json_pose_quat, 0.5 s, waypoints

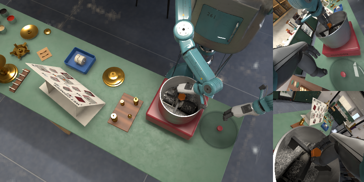R 480 -5 248, -1 0 -100, 3 -100 0, 31, tips 16 23 124, 21 68 125, 4 69 125. L 475 258 283, 0 0 -100, -60 80 0, 56, tips 15 -11 124, 21 -82 125, 4 -82 125. Base. Camera 987 14 1360, -35 -20 -92, -47 88 -2
{"right": {"position": [0.480, -0.005, 0.248], "rotation": [0.001, 1.000, 0.015, -0.003], "gripper": 0.031, "thumb": [0.016, 0.023, 0.124], "index": [0.021, 0.068, 0.125], "middle": [0.004, 0.069, 0.125]}, "left": {"position": [0.475, 0.258, 0.283], "rotation": [0.002, -0.318, 0.948, 0.000], "gripper": 0.056, "thumb": [0.015, -0.011, 0.124], "index": [0.021, -0.082, 0.125], "middle": [0.004, -0.082, 0.125]}, "base": [0.000, 0.000, 0.000]}

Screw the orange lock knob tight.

{"right": {"rotation": [0.001, 1.000, 0.014, -0.003], "gripper": 0.036, "thumb": [0.016, 0.020, 0.124], "index": [0.021, 0.072, 0.125], "middle": [0.004, 0.072, 0.126]}, "left": {"position": [0.474, 0.258, 0.284], "gripper": 0.055, "thumb": [0.015, -0.012, 0.124]}}
